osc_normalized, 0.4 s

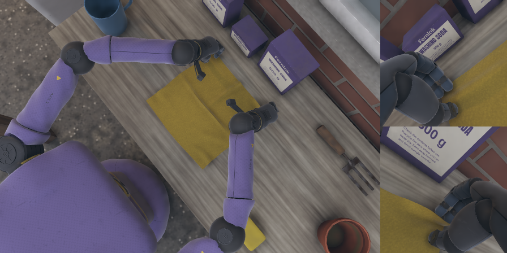R 759 -95 24, 5 -2 -100, 97 -25 5, 23, tips 17 21 105, 26 60 106, 7 60 106. L 760 165 16, 4 0 -100, -100 0 -4, 19, tips 17 -23 105, 26 -57 107, 7 -57 107. Camera 472 -88 1041, 8 11 -99, 77 -64 -1

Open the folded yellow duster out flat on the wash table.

[0.006, -0.002, -0.003, 0.000, 0.000, 0.000, 0.04, 0.000, -0.046, 0.001, 0.000, 0.048, -0.001, 0.000, 0.048, -0.001, 0.033, 0.004, -0.002, 0.008, 0.014, 0.000, 0.23, 0.000, 0.036, -0.001, 0.000, -0.022, -0.001, 0.000, -0.016, -0.001]
